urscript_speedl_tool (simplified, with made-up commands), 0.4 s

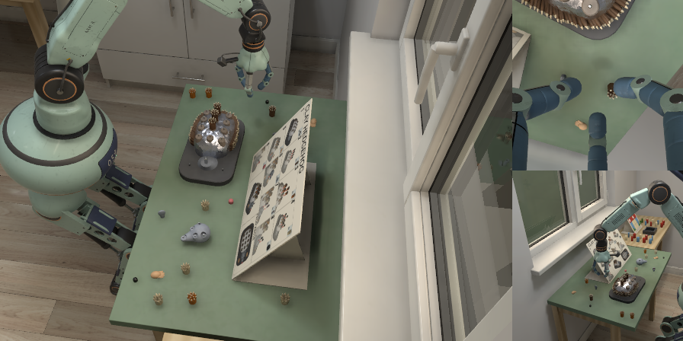R 10 1040 1154, 0 100 0, 21 0 98, 35, tips 0 -26 146, 22 13 146, -22 13 146. Base. Camera 1210, 2 78 63, 100 -2 0

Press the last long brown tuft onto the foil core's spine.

speedl(in_tool([-0.114, 0.137, 0.067, 0.00, 0.00, 0.00]), a=5)
rq_move(188)
set_thumb([0.000, 0.000, 0.000])
set_index([0.003, 0.003, 0.000])
set_middle([-0.003, 0.001, 0.000])
set_base([0.000, 0.000, 0.000])
